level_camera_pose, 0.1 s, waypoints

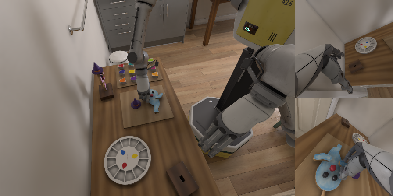R -46 661 536, 0 100 0, 5 0 -100, 6, tips 17 36 123, 18 67 124, 7 49 68, -11 46 60. L 182 412 191, 0 100 0, 85 0 52, 104, tips 9 10 133, 25 -112 135, 6 -113 135, -11 -113 131. Camera 689, -5 77 63, 100 7 0
R489665384500600500505500400006t500500500i500500500m500500500r500500500 L546603298500600500585500552104t500500500i500500500m500500500r500500500

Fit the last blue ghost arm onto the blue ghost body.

R488666384500600500505500400000t500508497i501493497m500499501r500499500 L545603298
